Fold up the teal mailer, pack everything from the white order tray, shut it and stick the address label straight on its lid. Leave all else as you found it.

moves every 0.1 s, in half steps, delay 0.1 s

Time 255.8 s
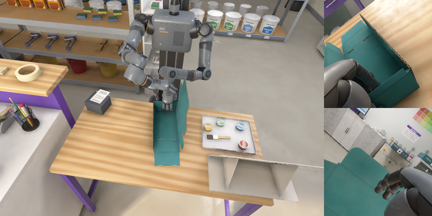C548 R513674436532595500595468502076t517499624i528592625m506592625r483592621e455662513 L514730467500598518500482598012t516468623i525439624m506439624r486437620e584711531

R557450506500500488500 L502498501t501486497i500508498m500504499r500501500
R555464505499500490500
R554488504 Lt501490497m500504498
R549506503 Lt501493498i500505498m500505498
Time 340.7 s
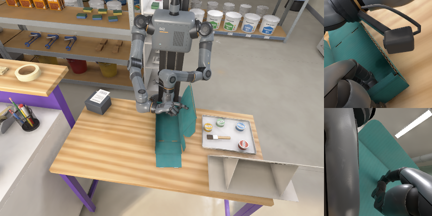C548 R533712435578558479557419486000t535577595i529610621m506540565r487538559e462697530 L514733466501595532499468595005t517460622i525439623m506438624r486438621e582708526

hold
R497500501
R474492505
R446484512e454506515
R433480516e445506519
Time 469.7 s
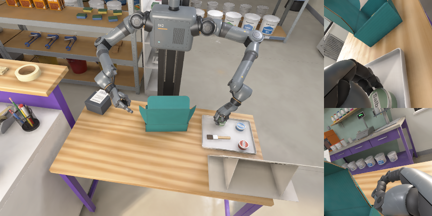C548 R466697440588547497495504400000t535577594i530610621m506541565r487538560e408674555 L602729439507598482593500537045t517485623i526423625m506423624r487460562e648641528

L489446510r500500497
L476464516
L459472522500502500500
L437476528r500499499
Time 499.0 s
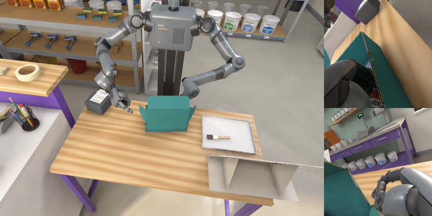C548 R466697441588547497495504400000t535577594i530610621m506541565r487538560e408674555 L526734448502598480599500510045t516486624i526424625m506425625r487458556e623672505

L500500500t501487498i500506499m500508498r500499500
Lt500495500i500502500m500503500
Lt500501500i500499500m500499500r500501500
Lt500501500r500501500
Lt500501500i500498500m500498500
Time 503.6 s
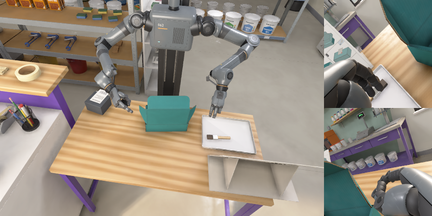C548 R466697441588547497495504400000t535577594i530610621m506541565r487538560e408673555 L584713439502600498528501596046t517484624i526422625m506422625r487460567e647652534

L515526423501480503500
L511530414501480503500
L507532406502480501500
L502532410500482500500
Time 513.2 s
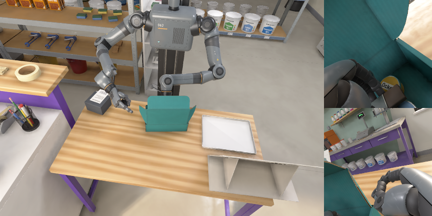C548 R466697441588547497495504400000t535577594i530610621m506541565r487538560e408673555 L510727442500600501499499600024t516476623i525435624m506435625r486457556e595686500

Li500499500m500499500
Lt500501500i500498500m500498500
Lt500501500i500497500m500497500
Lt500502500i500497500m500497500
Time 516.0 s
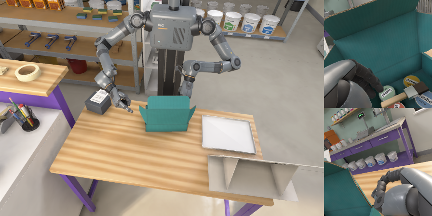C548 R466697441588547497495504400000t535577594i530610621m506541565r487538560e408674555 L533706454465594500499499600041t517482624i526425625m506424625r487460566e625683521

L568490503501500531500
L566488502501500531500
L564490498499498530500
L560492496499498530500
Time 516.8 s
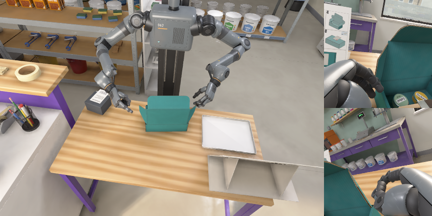C548 R466697441588547497495504400000t535577594i530610621m506541565r487538560e408674555 L559701452427568499498499600041t517482624i526425625m506424625r487460566e644667552

L534494469502494529500e517458487
L517494456503490527500e504490474
L498496448505488524500e488528470
L494498464505492515500e486530480
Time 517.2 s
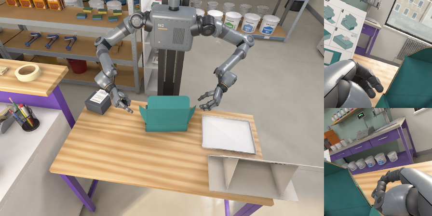C548 R466697441588547497495504400000t535577594i530610621m506541565r487538560e408674555 L564699444414551495492496600041t517482624i526425625m506424625r487460566e647660550

Le494514494
hold
hold
hold
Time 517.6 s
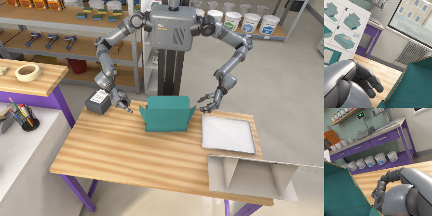C548 R466697441588547497495504400000t535577594i530610621m506541565r487538560e408674555 L564699441412547494490494599041t517482624i526425625m506424625r487460566e646664547

hold
Lt504497500i500496500
Lt529483498i502478499m500488502r500500507
Lt549462486i504456491m500465501r500491533
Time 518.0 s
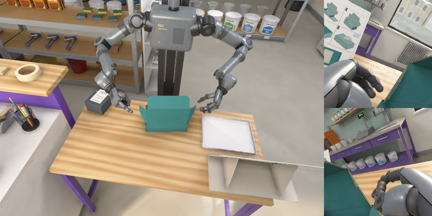C548 R466697440588547497495504400000t535577594i530610621m506541565r487538560e408674555 L564699441412547494490494599041t519481624i526423625m506424625r487460567e646664547

Lt548444469i506447481m500443491r497451552
Lt521436457i505456475m500442479r492408531
Lt494449463m500459477r492409500
Lt486471479i501490489
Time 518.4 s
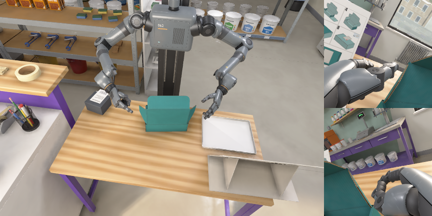C548 R466697441588547497495504400000t535577594i530610621m506541565r487538560e408674555 L564699441412547494490494599038t575418588i532365605m506362614r482394620e646664547

Lt492492495i500498498m500494495r498485490
Lt496503506i499506506m500524516r501506504
Lt491511513i498516514m500579517r505552518
Lt482516516i498521516m500605478r508592492
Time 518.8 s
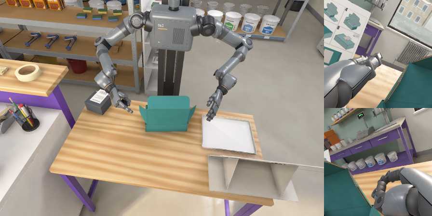C548 R466697441588547497495504400000t535577594i530610621m506541565r487538560e408674555 L564699441412547494490494599023t562403580i533363603m506364616r479368607e646664547

Lt476515512i497522514m500580443r507587454
Lt482510505r503549444
Lt491505501i499509505
Lt497505501m500499493
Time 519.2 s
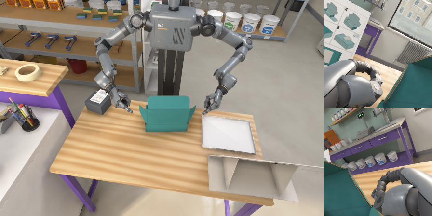C548 R466697441588547497495504400000t535577594i530610621m506541565r487538560e408674555 L564699441412547494490494599000t538419594i530387619m506460569r487463569e646664547

Lt498504501i500502501r500500494
R513494498 L486496504r500499495
R537486496 L462488510m500500499
R546486501 L451486515
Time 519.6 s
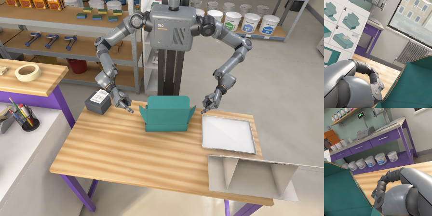C548 R468696440588547497495504400000t535577594i530610621m506541565r487538560e408674554 L561698441412547494490494599000t535423594i530390621m506459565r487463560e645666547

R539492513 L461490519
R529496522 L472496520
R521498519 L479498520
R518498513 L482498515
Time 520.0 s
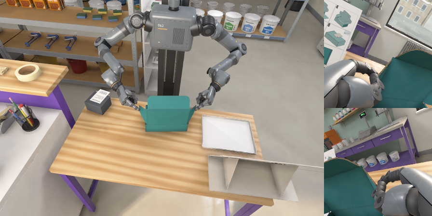C548 R476695443588547497495504400000t535577594i530610621m506541565r487538560e408674555 L553696445412547494490494599000t535423594i530390620m506459564r487463559e641675550

R517500510 L482498510
R517500510 L482498510i500501500
R518500513 L484498511
R518500513 L482500510
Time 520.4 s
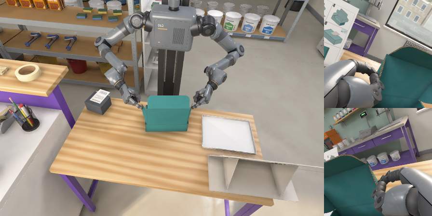C548 R480695445588547497495504400000t535577594i530610621m506541565r487538560e408674556 L550696448412547494490494599000t535423594i530389620m506459564r487463559e638678552

R519500511 L481500509
R518502508i500499500 L482500508i500501501
R518504506500498500500 L483502509
R515504506 L486504508i500502501
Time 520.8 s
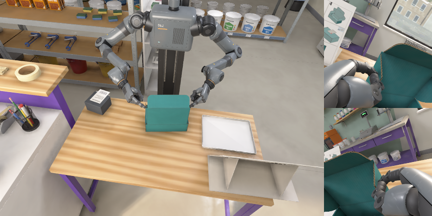C548 R484695448588547497495504400000t535577594i530611620m506541565r487538560e408675557 L546696450412547494490494599000t535423594i530389620m506459564r487463559e635682552

R511504509 L490504508
Ri500498501 L494502506
R502502504 L496502502i500503501
hold
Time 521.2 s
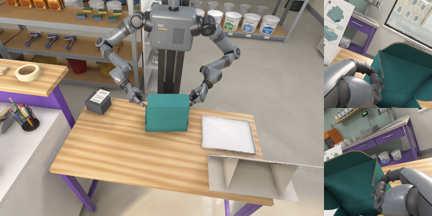C548 R485696449588547497495504400000t535577594i530611620m506541565r487538560e409676558 L544697451412547494490494599000t535423594i530389620m506459564r487463559e634684554

Ri500497501
hold
R501502505i500497501 L500504504
R500506512 L498510511
R500510519i500497501 L497514517
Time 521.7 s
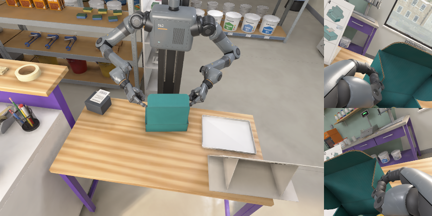C548 R485696449588547498495504400000t535577594i530610620m506541565r487538560e409676558 L544697451412547494490494599000t535423594i529390621m506459564r487463559e634684554

R501512522 L498514520
R501516522 L498516522
R501518522 L497518524
R501520522 L500520523
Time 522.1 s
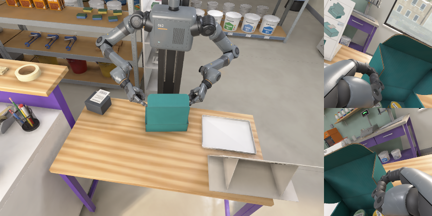C548 R485699454588547498495504400000t535577594i529609621m506541565r487538560e408676562 L544700455412547494490494599000t535423594i529391621m506459564r487463559e633684558

R499522521i500499500 L500522523
R499524521i500502500 L499526521i500499500
R499526521 L498528520
R499528518 L499528518
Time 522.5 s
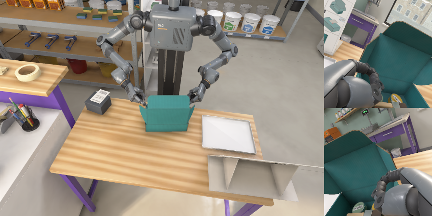C548 R485704458588547498495504400000t535577594i529608621m506541565r487538560e408676566 L543705460412547494490494599000t535423594i529391621m506459564r487463559e632685564

R500528516 L499526513
R501528514 L500526512
R501528510 L500524512
R500522507 L499522509
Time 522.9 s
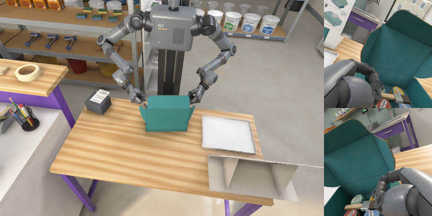C548 R485710462588548498495504400000t535577594i530610621m506541565r487538560e409677570 L543711464412547494490494599000t535423594i529390621m506459564r487463559e631685568

R500514504 L500518504
R501508503 L501512503
hold
hold
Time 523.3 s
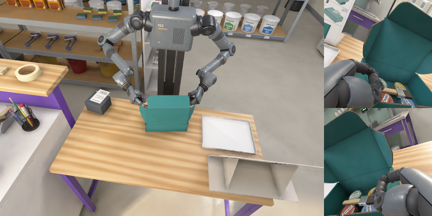C548 R485713463588547498495504400000t535577594i530610621m506541565r487538560e409677570 L543715465412547494490494599000t535423594i529390621m506459564r487463559e630685569

hold
hold
hold
R501498503
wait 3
Lt501510511
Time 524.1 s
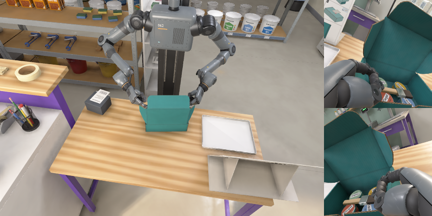C548 R486713463588547498495504400000t535577594i530610621m506541565r487538560e409677571 L543715465412547494490494599000t535423594i529390621m506459564r487463559e630685569

Lt501518516
hold
Lt500511509
Lt500505504
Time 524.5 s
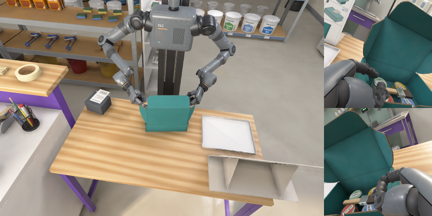C548 R486713463588547498495504400000t535577594i530610621m506541565r487538560e409677571 L543715465412547494490494599000t536439609i529390621m506459564r487463559e630685569

hold
Lt500501501
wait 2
Rt500490511
Rt501482516
hold
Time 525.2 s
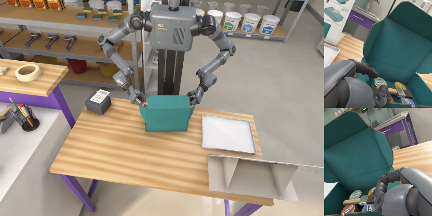C548 R486713463588548498495504400000t536573600i530610621m506541565r487538560e409677571 L543715465412547494490494599001t536442612i529390621m506459564r487463559e630685569

Rt500489509
Rt500495504
hold
Rt500499501
hold
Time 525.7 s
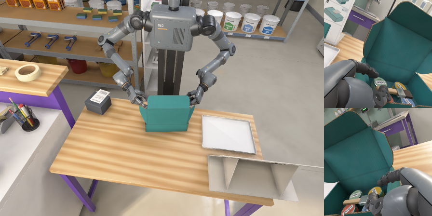C548 R486713463588548498495504400001t536558612i530610621m506541565r487538560e409677571 L543715465412547494490494599001t536442612i529390621m506459564r487463559e630685569

hold
R466488494496496500500 L535486493496506500500
R433478484493490500500 L567472484491510499500
R429470467490486501500 L575466472488514500500
R438468456487484499500 L565468461487516502500
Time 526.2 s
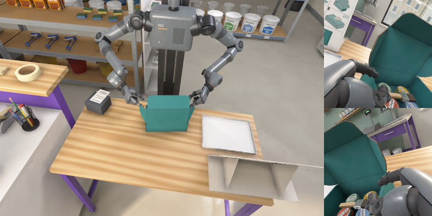C548 R476710461588548500500500400001t536558612i529610621m506541565r487538560e406672569 L552711463412547497496499600001t536442612i529391621m506459564r487463559e639675565

R447466443488482497500 L551470444487516502500
R458468433488482497500 L543470430487516499500e516374379
R473470424485480498500 L533468420484518500500
R490474419484480500500 L519470421481522500500
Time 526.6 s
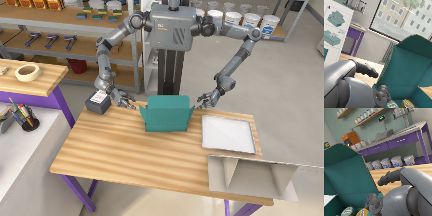C548 R466703449588547507513490401001t536558612i529610621m506541565r487538560e409677559 L563705450412547503508509599001t536442612i529391621m506459564r487463559e650644540

R505478421484480500500 L505476421482522499500
R515484428486482501500 L487486423486518501500
R532488431488486500500 L468490425488514500500
R546492439493490500500e540486424 L457492435491512499500
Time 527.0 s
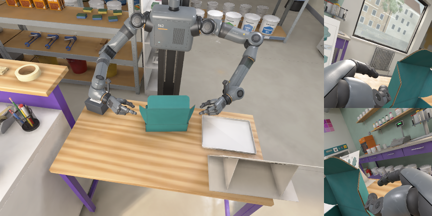C548 R467699432587547515528479406001t536558612i529610621m506541565r487538560e417679538 L563700433413547511523521595001t536442612i529391621m506459564r487463559e646644523

R533496464 L469494463494506499500
R512498488497500501500
L501498503
hold
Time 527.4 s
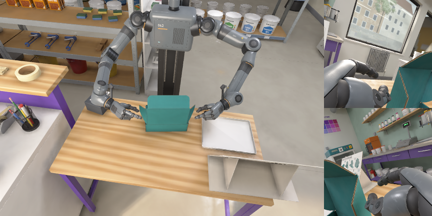C548 R473698425586547517531476408001t536558612i530610621m506541565r487538560e423677527 L558700426413548513527524593001t536442612i529391621m506459564r487463559e641648515

L500500500
hold
R498502499 L501502498
R498502499 L500502500
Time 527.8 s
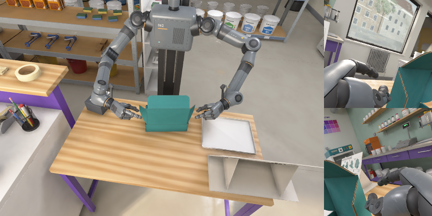C548 R473698425586548517531476408001t536558612i529610621m506541565r487538560e423678527 L558700426413548512527524593001t536442612i529391621m506459564r487463559e641648515

hold
hold
hold
R509496508502498501500 L488498509
R520494514503498502500 L477496519
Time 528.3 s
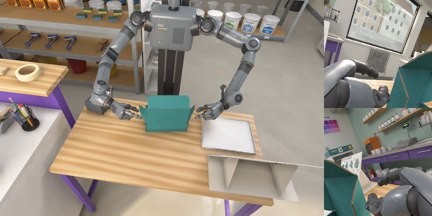C548 R473698425586548517531476408001t536558612i530610621m506541565r487538560e423677527 L558700426413548512527524593001t536442612i529391621m506459564r487463559e641648515

R523494516 L476496521
R521496515 L478496517
R520500514 L480500514
R519500511t500499499 L479498511t500500499
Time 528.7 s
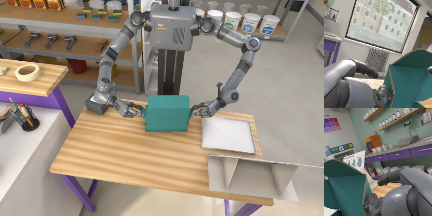C548 R477697428586548518532478408001t536558612i529610621m506541565r487538560e422678530 L553699430413548512527524593001t536442612i529391621m506459564r487463559e642649516

R518500508t500495501 L481500509t500504501
R518500508t500492502 L479500508t500508502
R521500508t500491502 L480500507t500510503
R520502505t500494501 L481500505t500509502
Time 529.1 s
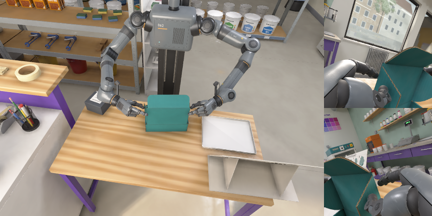C548 R481697430586548518532478408003t536555612i529610621m506541565r487538560e422679531 L549699432413548512527524593003t536444612i529391621m506459564r487463559e642650517

R516502505t500501499 L485500503t500503500
R512502507t500505497 L489502503t500496497
R506504513492500505500 L493504512492500498500
R502508520484500507500 L497508521485500494500
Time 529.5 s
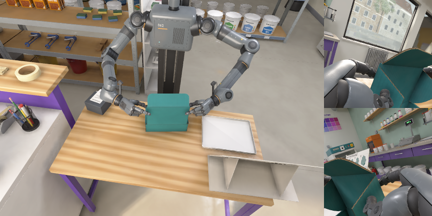C548 R485698431586548518532478408005t536553611i529610621m506541565r487538560e422680532 L546700433413548512527524593008t535449612i529391621m506459564r487463559e641652516

R499510525481500509500t500501500 L499512525481498489500
R498512527479502508500 L499514525479498488500
R497514524478502510500 L500516523480498491500
R498518522479502511500 L499518521480498491500i500501500
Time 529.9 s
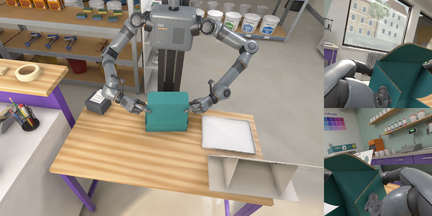C548 R484700436583555510533467412002t536557609i530610621m506541565r487538560e420683539 L546702437417555505528535589004t535445610i530389621m506459564r487463559e643656523

R498520522479502511500 L498522522479498488500t500499499
R501520522478502510500t500500499e495508532 L499522521479498488500
R502512513t500501499i500499500 L499514513486498492500
R501506505
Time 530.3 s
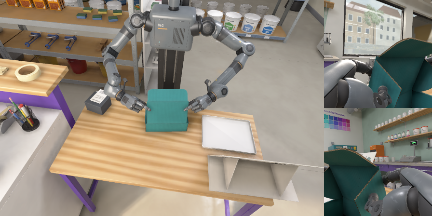C548 R484704441578563499534455417002t535557609i530611621m506541565r487538560e419685547 L546706441422562494530546584004t535445609i530389620m506459564r487463559e643664531

hold
hold
R501512510490500506500t500499500 L500512512490500494500
R500524519479500511500 L501522522481500489500
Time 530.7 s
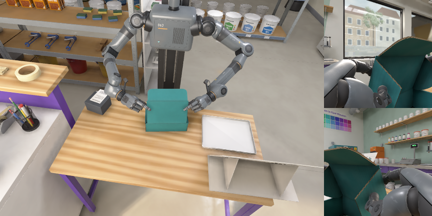C548 R484705441578563498535455418001t535558608i530611620m506541565r487538560e419685547 L546707442422563492530547583004t535444609i530389620m506459564r487463559e642665532

R499526521476502514500 L501524522478498487500
R498526515476502514500 L503524515476498486500
R498526511477500515500 L503524511479498485500
R498526508478500513500 L502524508480498486500
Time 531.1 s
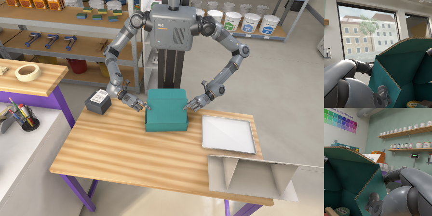C548 R483711445572568486538444426002t535557608i530611620m506541565r487538560e420688554 L547712445429567481534557575004t535444609i530388620m506459564r487463559e640673540

R499522506481502512500 L500522507482498487500
R499522506484502511500 L500520504484498488500
R499518506485502510500 L501516503486498489500
R498516503489502507500 L502514501489498491500
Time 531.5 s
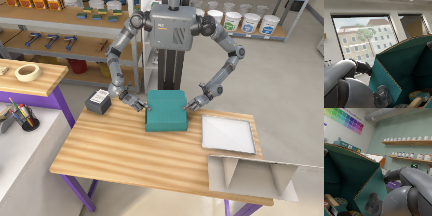C548 R483716446565572475543438435002t535557608i530612620m506541565r487538560e422691558 L548717447436571470539564567004t535444609i530388620m506459564r487463559e637679546

R500510500494502506500 L500510500494500494500
hold
hold
hold
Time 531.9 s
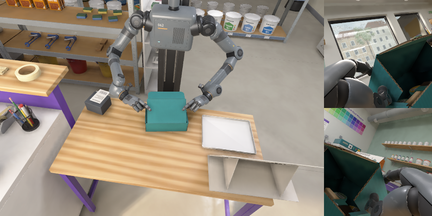C548 R482718446562572470545436438003t535557608i530612620m506541565r487538560e423692560 L548719447439571466541566563004t535445609i530388620m506459564r487463559e636681548

R475482495
R455462490503502502500
R462456489511508509500
R481458493515514514500
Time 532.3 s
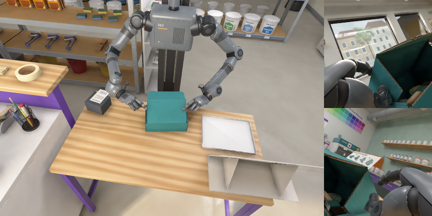C548 R476713445560574471545438436002t535557608i530610621m506541565r487538560e421690559 L548719447439571466541566563004t535444609i530388620m506459564r487463559e636681548

R491458495517516515500
R498458496517516515500
R502458497517516515500e476466486
R508460498517516515500
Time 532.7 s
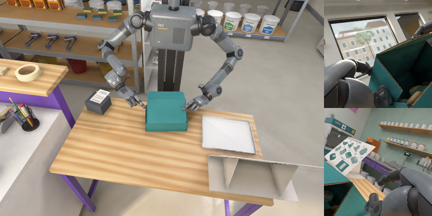C548 R475704444548584475543452423002t535557608i530610621m506541565r487538560e412680558 L548719447439571466541566563004t535444609i530388620m506459564r487463559e636681548

R514460499519516516500
R522460502519516516500
R530460501517518515500
R534464501517518515500
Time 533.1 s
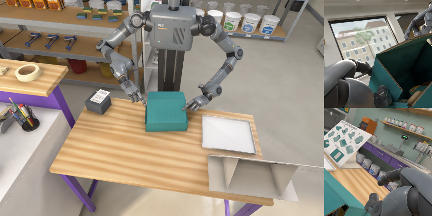C548 R478695444535592482538469413002t535557608i529610621m506541565r487538560e411677553 L548719447439571466541566563004t535444609i530388620m506459564r487463559e636681548

R537468504518516517500
R542474504518516517500
R545484506517516515500
R546492509517516515500
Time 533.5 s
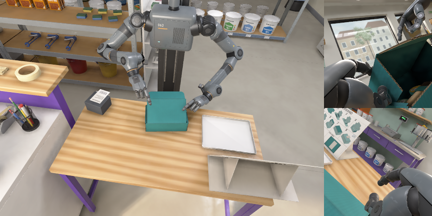C548 R487689445522597491528485405002t535557608i529610621m506541565r487538560e415677541 L548719447439571466541566563004t535444609i530388620m506459564r487463559e636681548

R553498508519514516500
R565500508519514516500
R575500512517516515500
R581502513517516515500
